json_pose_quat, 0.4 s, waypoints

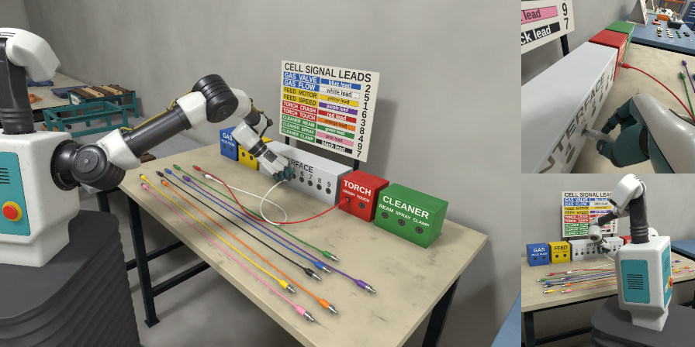R 472 -624 56, 38 -31 -87, -63 -78 0, 2, tips 16 35 124, 17 59 126, 6 45 62, -10 43 56, -22 42 51. Base. Camera -652 -670 587, 90 11 -42, 13 -99 1
{"arm": {"position": [0.472, -0.624, 0.056], "rotation": [0.087, 0.911, -0.323, 0.241], "gripper": 0.002, "thumb": [0.016, 0.035, 0.124], "index": [0.017, 0.059, 0.126], "middle": [0.006, 0.045, 0.062], "ring": [-0.010, 0.043, 0.056], "little": [-0.022, 0.042, 0.051]}, "base": [0.000, 0.000, 0.000]}

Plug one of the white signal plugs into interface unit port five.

{"arm": {"position": [0.476, -0.627, 0.058], "rotation": [0.087, 0.911, -0.323, 0.243], "gripper": 0.000, "thumb": [0.020, 0.057, 0.116], "index": [0.020, 0.037, 0.117], "ring": [-0.011, 0.043, 0.056], "little": [-0.021, 0.041, 0.051]}}
